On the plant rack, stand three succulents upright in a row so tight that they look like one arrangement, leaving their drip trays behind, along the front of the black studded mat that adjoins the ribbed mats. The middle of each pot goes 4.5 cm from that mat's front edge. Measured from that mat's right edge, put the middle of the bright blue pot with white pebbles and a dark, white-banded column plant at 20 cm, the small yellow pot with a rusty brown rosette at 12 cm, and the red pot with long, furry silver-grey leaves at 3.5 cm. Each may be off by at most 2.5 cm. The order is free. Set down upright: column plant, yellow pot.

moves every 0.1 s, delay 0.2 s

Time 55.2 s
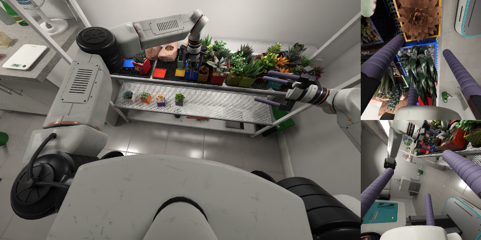C565 R585599334415518549552533579116e647584205 L517637393500600500493500400095e436563336

L496475478
L493476469
L490479464501500500506
L484483469505499499500
L477485476509498497500
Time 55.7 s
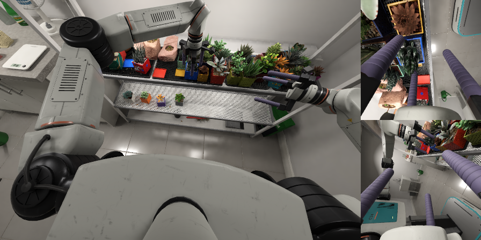C565 R585599334415518549552533579116e647584205 L515624382500600501493501400095e426555335

L472486481511498496512
L469486484513499496500
L468486484515498496506
L468486484515498495500e456503479
L471487486513499496500e460505479
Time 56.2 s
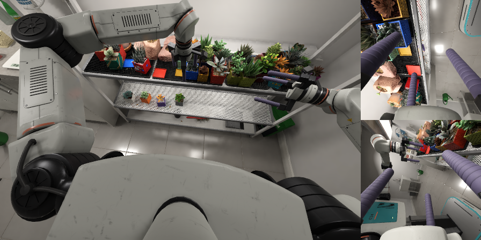C565 R585599334415518549552533579116e647584205 L501616371507597522497523403112e400553327

L478490490509499497500
L486494494505499499500
L494497497502499500500
L498499499
L499499499500500500500
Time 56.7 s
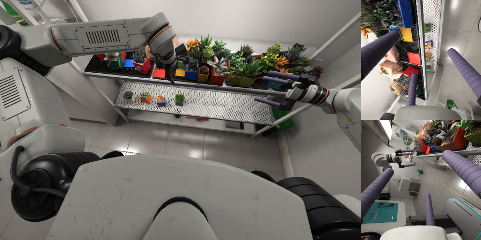C565 R585599335415518549552533579116e647584205 L490611366512591540501541409114e386554319

hold
hold
hold
L499500499
hold
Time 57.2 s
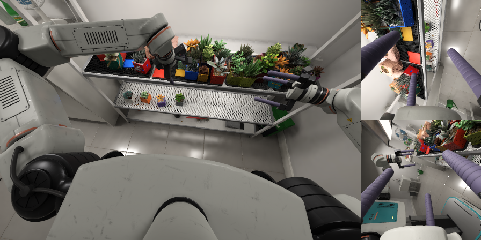C565 R585599335415518549552533579116e647584205 L490610366512591541501541409114e386554319

hold
hold
hold
hold
hold
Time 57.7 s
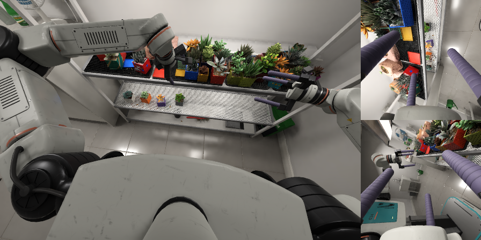C565 R585599335415518549552533579116e647584205 L490611365511591541501541409114e386554319

hold
hold
hold
hold
hold
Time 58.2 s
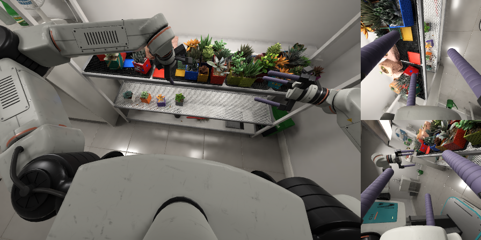C565 R585599335415518549552533579116e647584205 L490611365511591540501541409114e386554319

hold
hold
hold
hold
hold
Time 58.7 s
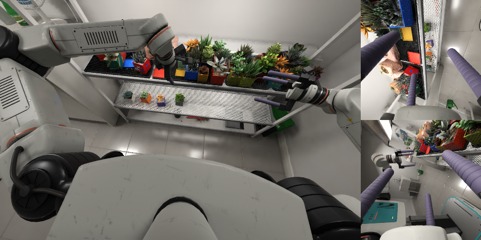C565 R585599335415518549552533579116e647584205 L490611365511591540501541409114e386554319

hold
hold
hold
hold
hold
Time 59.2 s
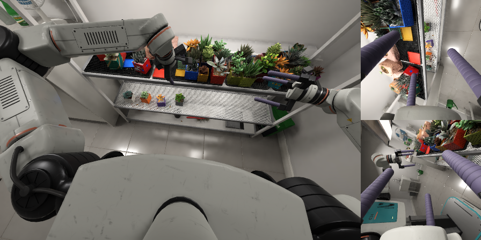C565 R585599335415518549552533579116e647584205 L490611365511591541501541409114e386554319

done
